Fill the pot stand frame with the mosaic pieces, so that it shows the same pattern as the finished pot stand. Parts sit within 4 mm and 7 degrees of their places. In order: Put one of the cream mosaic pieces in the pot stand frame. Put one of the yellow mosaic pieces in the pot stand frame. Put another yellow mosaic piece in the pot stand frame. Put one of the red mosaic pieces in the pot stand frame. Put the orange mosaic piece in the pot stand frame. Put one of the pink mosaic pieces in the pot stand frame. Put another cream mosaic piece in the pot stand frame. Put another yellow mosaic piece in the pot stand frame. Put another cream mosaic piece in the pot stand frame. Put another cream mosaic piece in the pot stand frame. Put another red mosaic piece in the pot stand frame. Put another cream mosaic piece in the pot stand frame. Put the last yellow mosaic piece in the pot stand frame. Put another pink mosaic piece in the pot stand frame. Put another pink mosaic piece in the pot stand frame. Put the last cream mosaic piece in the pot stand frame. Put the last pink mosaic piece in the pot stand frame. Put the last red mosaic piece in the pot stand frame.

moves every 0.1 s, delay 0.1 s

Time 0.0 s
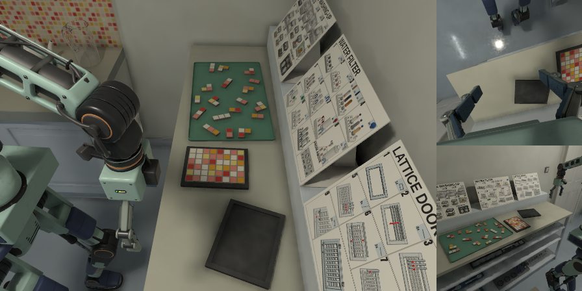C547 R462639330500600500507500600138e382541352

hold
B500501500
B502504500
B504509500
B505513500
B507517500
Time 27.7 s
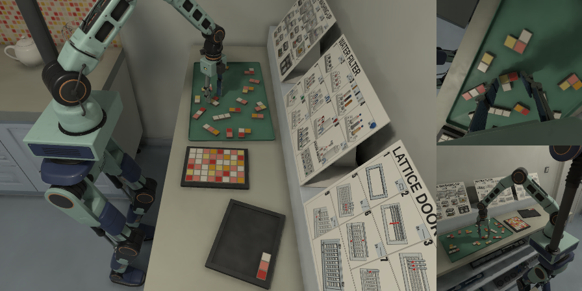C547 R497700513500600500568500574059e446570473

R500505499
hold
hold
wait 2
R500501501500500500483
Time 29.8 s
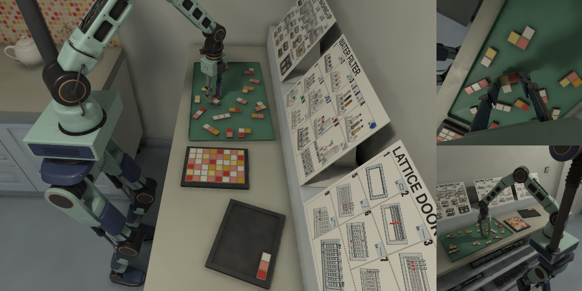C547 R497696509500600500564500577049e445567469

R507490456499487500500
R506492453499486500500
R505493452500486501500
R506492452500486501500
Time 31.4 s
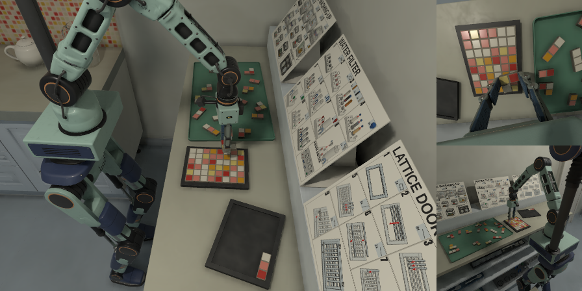C547 R508687427500600499484501599049e445556422

R506500454499485500500
R506502454499486500500
R507501454500486500500
R507501453500486500500
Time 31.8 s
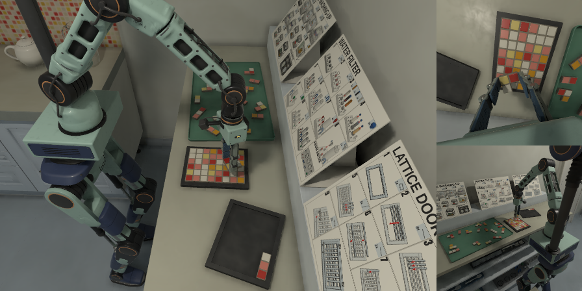C547 R511688404500600500460500592049e446560406

R507502451500486499500
R506503451499485499500
R506502452499485500500
R507502452499486500500
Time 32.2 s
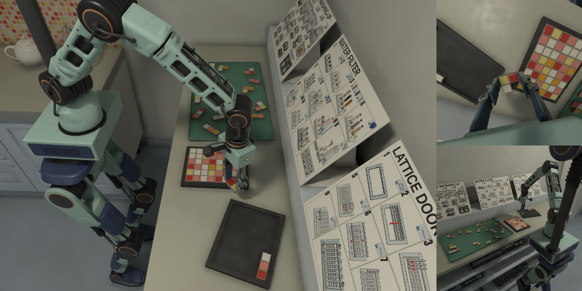C547 R514689383501600500440501580049e446565395

R507503451500486500500
R506504450500485500500
R507504450500485499500
R507504452499486499500
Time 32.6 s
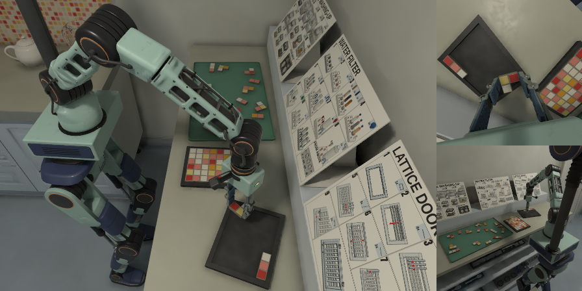C547 R517690364500600500426500567049e447572386

R507505454499486499500
R507507454499485500500
R506508456499486500500
R506507461499488499500
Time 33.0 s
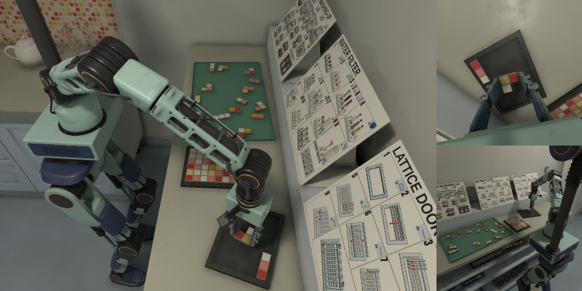C547 R519692343500600500413500549049e448583376

R505506468500491499500
R504506476500493500500
R502508484499496500500
R502507491499498499500
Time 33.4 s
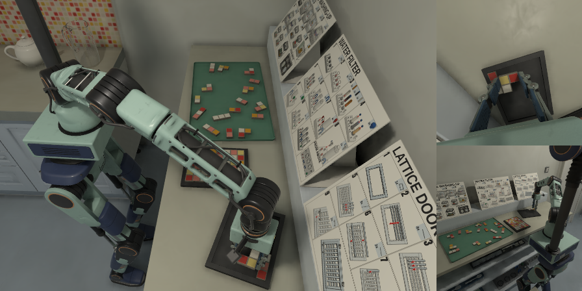C547 R521695328500600501406500535049e450597369

R501504497
hold
hold
hold
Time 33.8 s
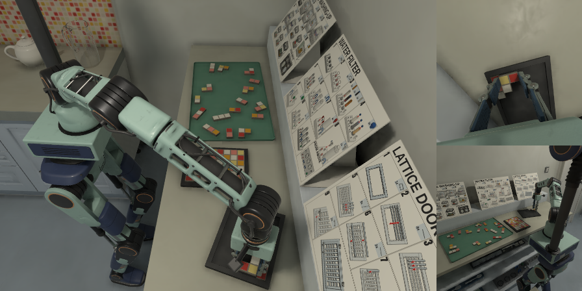C547 R522697326501600500406501534049e450598369

R500500500500499501500
R500501501
R500502501500500500500
hold
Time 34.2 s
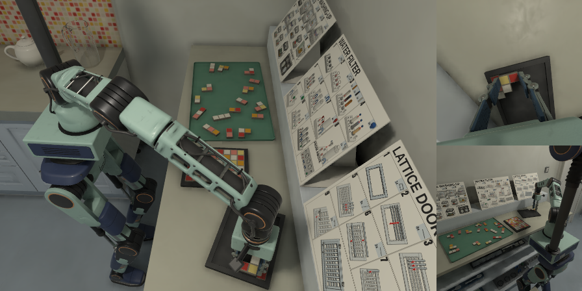C547 R522697327500600500406500533049e451598369

R499501500
R499503500
R500503500
R500503500
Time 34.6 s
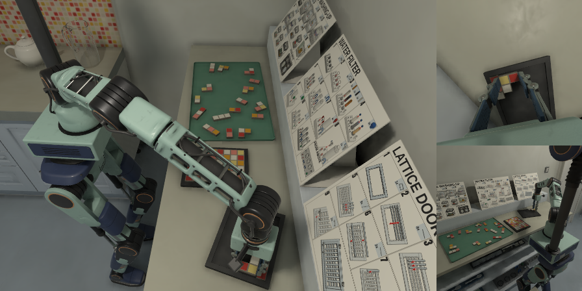C547 R522698327501600500406501534049e450598369

hold
R500501500
hold
hold
hold
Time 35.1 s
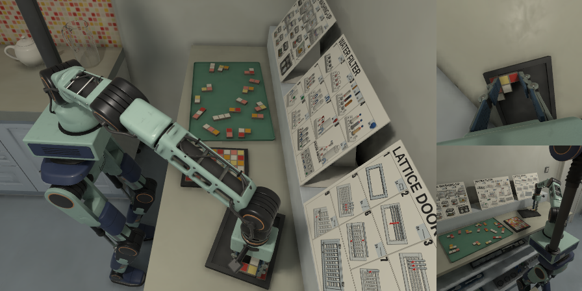C547 R522699327500600500406500534049e451599369

hold
R500499499
R501499499
hold
R501500499
R501500498
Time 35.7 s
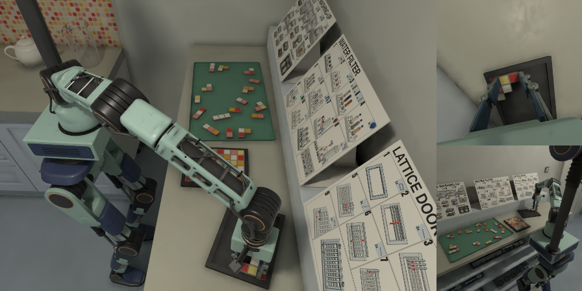C547 R522699326500600500406500534049e451599369

hold
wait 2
R500501500
R500501501
R500501501
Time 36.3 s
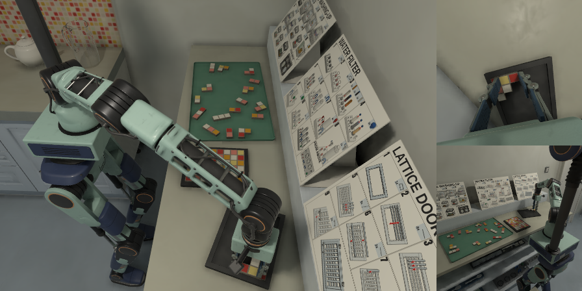C547 R522699326500600500406500534049e451600369

hold
hold
R500500500500500500515
R500500500500500500506
hold
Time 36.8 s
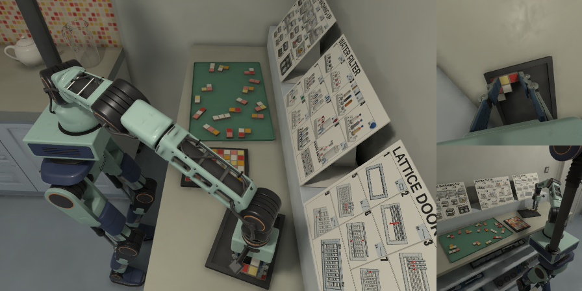C547 R522699326501600500406501534054e451600369

hold
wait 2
R500499500
R500498500
R500496501
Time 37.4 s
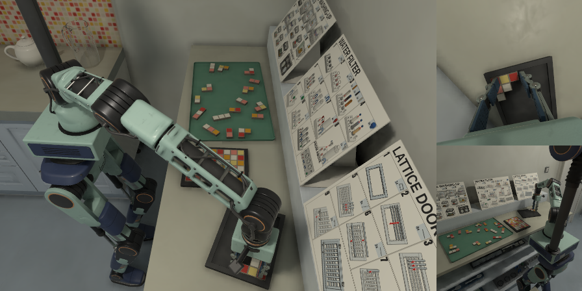C547 R522699326500600500406500534055e451600369

R499495501
R500493500
R501491501
R502488509500503500500
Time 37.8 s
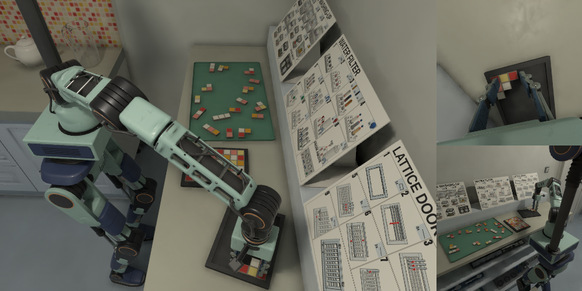C547 R522697326501600500406501534055e450598369

R503486518500506500503
R504486528500510500503
R504489536500513500493
R506491543500516501500
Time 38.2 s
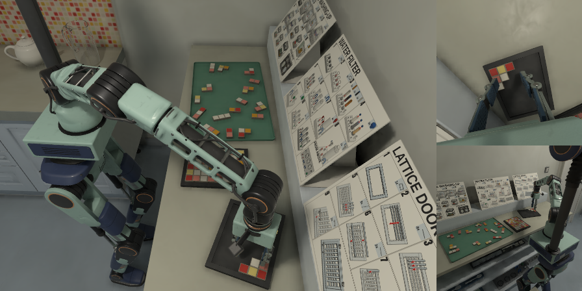C547 R523691334501600500409501542058e450591372

R507492546501517501490
R507494546501517500500
R505495546500517500497
R506496545500517500500
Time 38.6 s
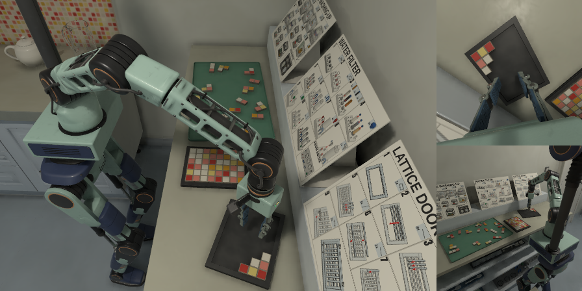C547 R526688355501600500425501566045e452579385

R506497544501517500500e504489519
R507497544501518500500
R507497544500517500495
R506499547500517501500
